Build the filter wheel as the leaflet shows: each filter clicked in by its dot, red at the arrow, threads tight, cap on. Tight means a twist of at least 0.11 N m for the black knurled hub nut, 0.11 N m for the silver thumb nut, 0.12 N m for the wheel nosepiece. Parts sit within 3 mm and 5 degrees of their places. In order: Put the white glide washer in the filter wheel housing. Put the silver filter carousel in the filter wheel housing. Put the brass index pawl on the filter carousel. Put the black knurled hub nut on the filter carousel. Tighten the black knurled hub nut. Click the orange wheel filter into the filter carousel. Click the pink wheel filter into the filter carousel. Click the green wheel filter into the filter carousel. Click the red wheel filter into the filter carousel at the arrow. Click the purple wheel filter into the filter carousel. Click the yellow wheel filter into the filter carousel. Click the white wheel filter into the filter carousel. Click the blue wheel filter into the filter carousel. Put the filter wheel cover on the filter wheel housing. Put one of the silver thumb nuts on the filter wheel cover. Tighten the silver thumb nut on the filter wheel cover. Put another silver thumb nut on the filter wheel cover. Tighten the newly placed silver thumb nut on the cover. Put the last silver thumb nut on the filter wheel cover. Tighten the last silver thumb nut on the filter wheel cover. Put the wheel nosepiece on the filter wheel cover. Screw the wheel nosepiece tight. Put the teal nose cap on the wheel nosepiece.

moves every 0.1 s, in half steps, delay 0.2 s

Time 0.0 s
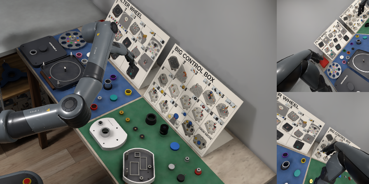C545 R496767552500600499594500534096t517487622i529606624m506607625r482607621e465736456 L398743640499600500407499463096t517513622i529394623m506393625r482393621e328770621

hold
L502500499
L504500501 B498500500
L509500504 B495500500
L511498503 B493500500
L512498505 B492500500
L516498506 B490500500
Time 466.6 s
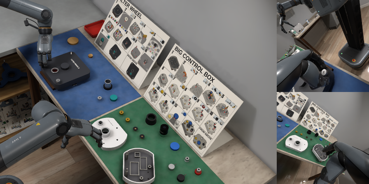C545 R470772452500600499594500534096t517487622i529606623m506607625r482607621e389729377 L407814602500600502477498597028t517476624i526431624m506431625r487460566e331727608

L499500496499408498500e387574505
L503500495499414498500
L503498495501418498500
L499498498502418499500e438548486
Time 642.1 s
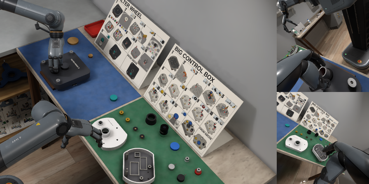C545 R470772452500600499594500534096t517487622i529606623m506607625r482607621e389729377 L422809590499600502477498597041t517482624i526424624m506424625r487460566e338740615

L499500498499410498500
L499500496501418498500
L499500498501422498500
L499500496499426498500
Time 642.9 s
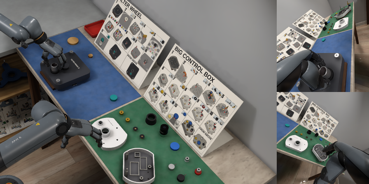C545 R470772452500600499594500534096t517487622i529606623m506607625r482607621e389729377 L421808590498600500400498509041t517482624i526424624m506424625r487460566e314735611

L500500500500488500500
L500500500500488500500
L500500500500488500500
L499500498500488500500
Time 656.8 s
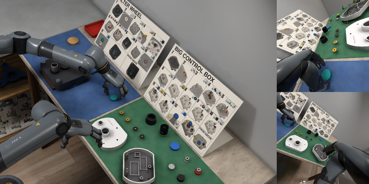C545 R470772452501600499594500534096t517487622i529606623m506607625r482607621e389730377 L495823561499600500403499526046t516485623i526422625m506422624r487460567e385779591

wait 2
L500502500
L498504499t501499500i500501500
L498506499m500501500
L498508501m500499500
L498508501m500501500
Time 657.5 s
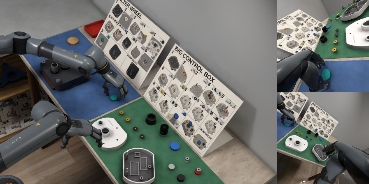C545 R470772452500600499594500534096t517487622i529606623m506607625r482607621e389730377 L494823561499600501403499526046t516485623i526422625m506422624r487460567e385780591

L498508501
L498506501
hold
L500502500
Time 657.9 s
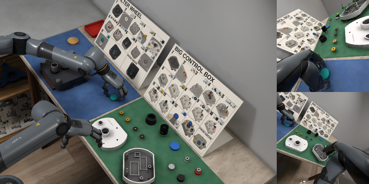C545 R470772452500600499594500534096t517487622i529606623m506607625r482607621e389730377 L494825561499600501403499526045t517484623i526423625m506422624r487460567e385781591

Lt500498500i500503500m500502500
L500500500t500496501i499505500m500504501
Lt500496501i499505500m500504501
Lt500496500i500505500m500505500
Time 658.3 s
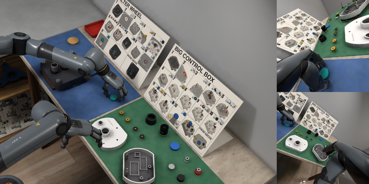C545 R470772452500600499594500534096t517487622i529606623m506607625r482607621e389730377 L494825561499600501403499526044t517484623i526424625m506423624r487460567e385781591

Lt500498500i500501500m500502500
Lt500495499i500503499m500503499r500500499
Lt500498500i500501500m500502500r500500501
Lr500499500
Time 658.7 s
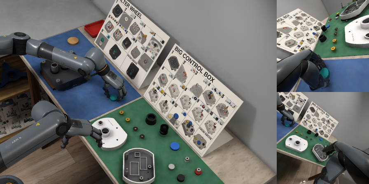C545 R470772452500600499594500534096t517487622i529606623m506607625r482607621e389730377 L494825561499600501403499526034t517479624i526429625m506428625r487460567e385781591

Lt500495499i500503499m500502499r500500498
Li500503499r500500497
Lt500494499i500504499m500503499r500500497
Lr500500497
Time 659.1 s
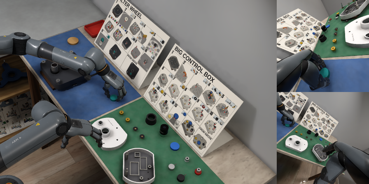C545 R470772452500600499594500534096t517487622i529606623m506607625r482607621e389730377 L494825561499600501403499526031t517478624i526430625m506430625r487459566e385781591

Lr500500497
Li500503500r500500497
hold
hold
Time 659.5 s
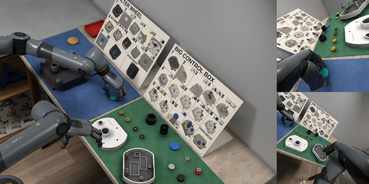C545 R470772452500600499594500534096t517487622i529606623m506607625r482607621e389730377 L494825561499600501403499526030t517477623i526431624m506430624r487459562e385781591

L500496500t501495499r500499499
L500494500
L498490501
L499486502
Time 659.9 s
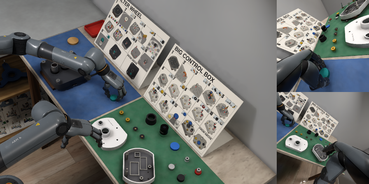C545 R470772452500600499594500534096t517487622i529606623m506607625r482607621e389730377 L494825561499600501403499526030t517477623i526431625m506430624r487459560e385781591

L501486502
L502488499
L502492499
hold
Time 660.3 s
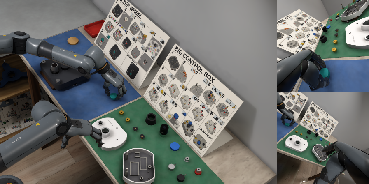C545 R470772452501600499594500534096t517487622i529606623m506607625r482607621e389730377 L494823561499600501403499526030t517477623i526431625m506431624r487458560e385780592

hold
L498492499
L498484499
L499472498
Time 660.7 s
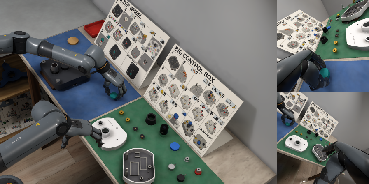C545 R470772452500600499594500534096t517487622i529606623m506607625r482607621e389730377 L494822561499600501403499526030t517477623i526431625m506431624r487458560e385779591

L499464498
L500452500
L498444501
L496430501e505466509
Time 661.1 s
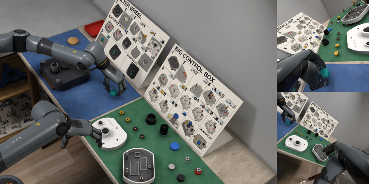C545 R470772452500600499594500534096t517487622i529606623m506607625r482607621e389730377 L494815560499600501403499526030t517477623i526431625m506431624r487458560e385777592

L490428503e501464512
L470440511
L448460521500502500500
L433484529
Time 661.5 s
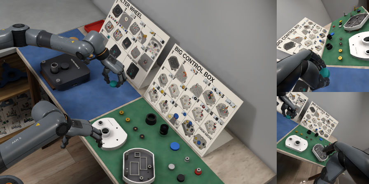C545 R470772451500600499594500534096t517487622i529606623m506607625r482607621e389731377 L492800561499600501403499526030t517477623i526431625m506431624r487458560e386771594

L431498530t501494499r500500499
L429506528
L427506529501502502500
L425504529i500504499
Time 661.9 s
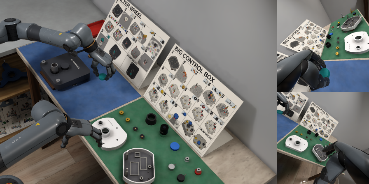C545 R470772452500600499594500534096t517487622i529606623m506607625r482607621e389730377 L478797567500600501404500527030t517477623i526431625m506431624r487458559e375771603

L425502529
L425502529499502502500
L426502531
L425502529e420474525
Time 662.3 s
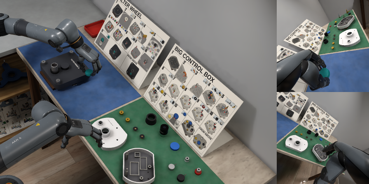C545 R470772452500600499594500534096t517487622i529606623m506607625r482607621e389730377 L462798573500600501404500528030t517477623i525431624m506431624r487458559e360771611

L425500529
L427498529
L429498528
L437500526498502501500
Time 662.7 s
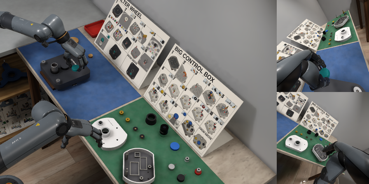C545 R470772452500600499594500534096t517487622i529606623m506607625r482607621e389731377 L446798579500600501404499528029t517477623i525431624m506431624r487458559e342766616

L442500524
L446498523
L450498522501500502500
L458500520
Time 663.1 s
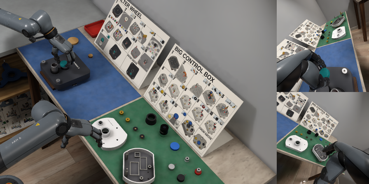C545 R470772452500600499594500534096t517487622i529606623m506607625r482607621e389731377 L433797585500600500404500529029t517477623i525431624m506431624r487458559e325756617

L465504516501502502500
L472510512
L477514508
L485516506
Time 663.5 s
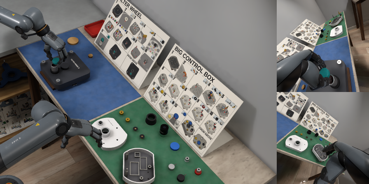C545 R470772452500600499594500534096t517487622i529606623m506607625r482607621e389731377 L424798589499600501405499530029t517477623i525431624m506431624r487458559e315742612

L492516502
L499512502
L501508502
hold
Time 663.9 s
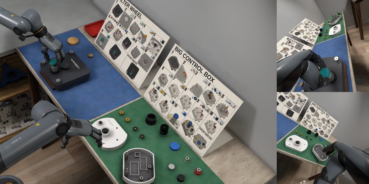C545 R470772452500600499594500534096t517487622i529606623m506607625r482607621e389731377 L421801589499600501405499530029t517477623i525431624m506431624r487458559e312735609

L500502500
hold
hold
L502502499
L502504499
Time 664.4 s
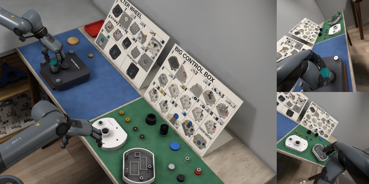C545 R470772452501600499594500534096t517487622i529606623m506607625r482607621e389731377 L421802590499600501405499530029t517477623i525431624m506431624r487458559e312736610

L501504498
L501504498
hold
hold
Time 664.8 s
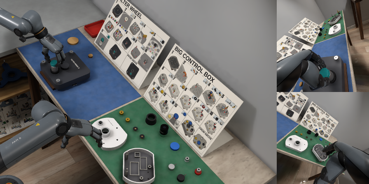C545 R470772452501600499594500534096t517487622i529606623m506607625r482607621e389731377 L422803589499600501405499530029t517477623i525431624m506431624r487458559e313737610

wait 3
L500502500
L502504499
hold
L502502499
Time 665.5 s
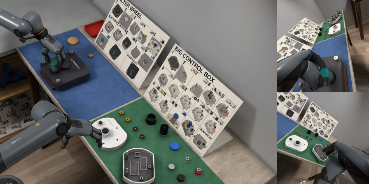C545 R470772452501600499594500534096t517487622i529606623m506607625r482607621e389731377 L422803589499600501405499530029t517477623i525431624m506431624r487458559e313738611

L502504499
hold
L500500500
hold
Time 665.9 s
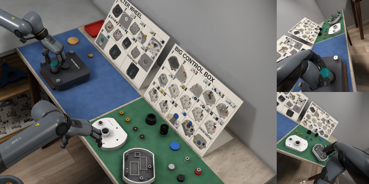C545 R470771452501600499594500534096t517487622i529606623m506607625r482607621e389731377 L422804589499600501405499530029t517477623i525432624m506431624r487458559e313739611

hold
hold
Lt499493499r500499499
hold
hold
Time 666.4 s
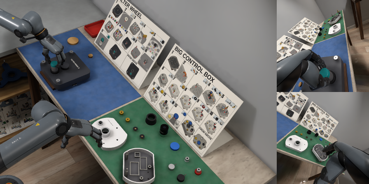C545 R470772452501600499594500534096t517487622i529606623m506607625r482607621e389731377 L422804589499600501405499530029t517477623i525432624m506431624r487458559e313739611

hold
L500500500
Lt501494499i500502500
hold
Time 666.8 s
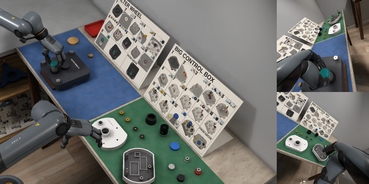C545 R470772452501600499594500534096t517487622i529606623m506607625r482607621e389731377 L422804589499600501405499530029t516477623i525432624m506431624r486457558e313739611

L500502500r500500501
Lt501495500m500502500r500501501
L500504500t501496500
L499504498m500501500r500501501
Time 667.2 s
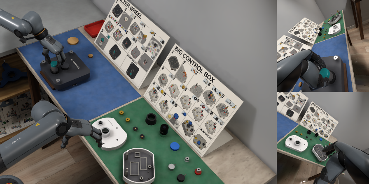C545 R470772452501600499594500534096t517487622i529606623m506607625r482607621e389731377 L422804589499600501405499530030t516477623i525431625m506431624r487457558e313739611

L499504498t501497500i500501500r500500502
L500504500t501498500r500500503
hold
L500504500r500501502
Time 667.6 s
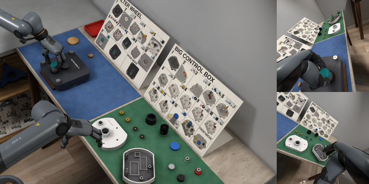C545 R470772452500600499594500534096t517487622i529606623m506607625r482607621e389731377 L422805589499600501405499530030t517478624i525431625m506430625r487459560e313739611

L500504500r500501502
L500504500t500499500i500501500r500501502
L500504500r500500502
hold
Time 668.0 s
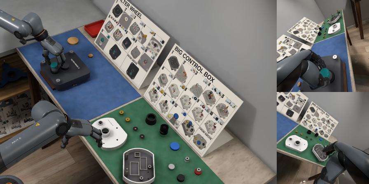C545 R470772452501600499594500534096t517487622i529606623m506607625r482607621e389731377 L422805589499600501405499530031t517478624i526431625m506430625r487459563e313739611

L500504500
Lm500500499
Lt500498499r500500501
hold
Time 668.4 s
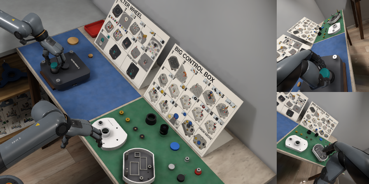C545 R470772452501600499594500534096t517487622i529606623m506607625r482607621e389731377 L422806589499600501405499530031t517478624i525431625m506431625r487459564e313740611

L500502500
Lt500497499
Lt500495499i500502499m500502500r500500499
Lt500498500i500501500m500501500
Lt500501500i500499500m500499500r500500501
Lt500502500r500500501
Lt500502500i500498500m500498500
Lt500503500i500497500m500497500
Lt500503500i501494500m500496500
Lt500501500
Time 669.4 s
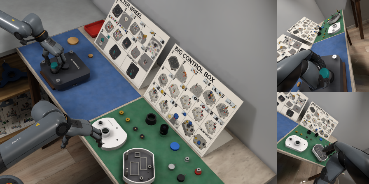C545 R470772452501600499594500534096t517487622i529606623m506607625r482607621e389731377 L422806589499600501405499530034t517480623i526430625m506429624r487459566e313740612

Lr500500501
L500494500
L501488502t500498500i500502500m500500501
L499482502t500495500i499506500m500504501
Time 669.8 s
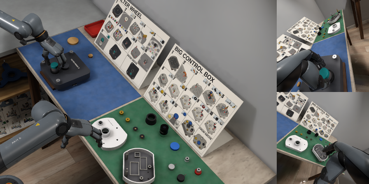C545 R470772452501600499594500534096t517487622i529606623m506607625r482607621e389731377 L422806589499600501405499530040t517482623i526424625m506425624r487459566e313740612

L497478503
L497484503i500502500m500502500
Lt500501500i500501500m500501500
Lt499500500
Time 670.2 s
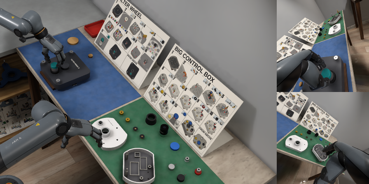C545 R470772452501600499594500534096t517487622i529606623m506607625r482607621e389731377 L422802590499600501405499530032t517477623i526430625m506429625r487459566e313737610

Lt499500500i500502500m500502500
L500498500t500496500i499506500m500506500
Lt500495500
Li499506499m500506499
Lt500496500i499506499m500506499
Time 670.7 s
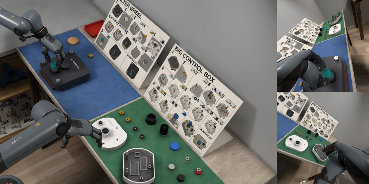C545 R470772452500600499594500534096t517487622i529606623m506607625r482607621e389731377 L421802590499600501405499530026t517475623i525433625m506433625r487459566e312736610

Lt500496500i500505500m500505500
Lt500496500i500504500m500504500
Lt500496500i500503500m500504500
Lt500496500
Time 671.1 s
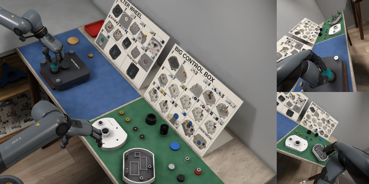C545 R470772452500600499594500534096t517487622i529606623m506607625r482607621e389731377 L421802590499600501405499530014t517470624i525440625m506439625r487459566e312736610

Lt500495500
Lt500499500
Lt501495498i500503499m500503499r500500498
Lt501500500i500499500m500499500r500501500
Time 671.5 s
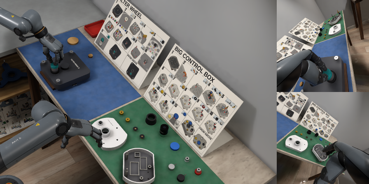C545 R470772452501600499594500534096t517487622i529606623m506607625r482607621e389731377 L421802590499600501405499530006t517465624i524443624m506443624r487459566e312736610

Lt500497500i500501500m500501500
Lt500495499i500501500m500502499r500500497
Lm500502499r500500497
Lt500502501i500499501m500499501r500500501
Lr500500503
L500502500i500499500
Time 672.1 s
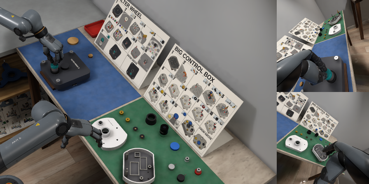C545 R470772452501600499594500534096t517487622i529606623m506607625r482607621e389731377 L421802590499600501405499530000t517460622i524444624m506445623r487460564e312736610

L498502501
L498502501
L500504500
L500504500
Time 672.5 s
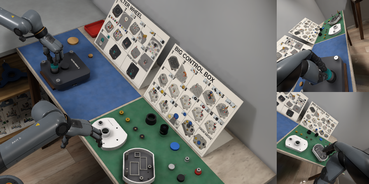C545 R470772452501600499594500534096t517487622i529606623m506607625r482607621e389731377 L421802590499600501405499530004t517463624i524443624m506443625r487460566e312736610

hold
L500502500
L500504500
hold
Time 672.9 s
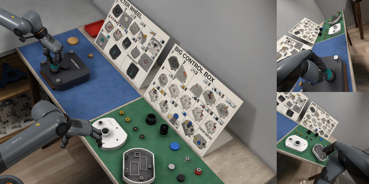C545 R470772452501600499594500534096t517487622i529606623m506607625r482607621e389731377 L421803590499600501405499530004t517464624i524443624m506443625r487460566e312736610

L498506501
hold
L500508500m500499500
L500510500
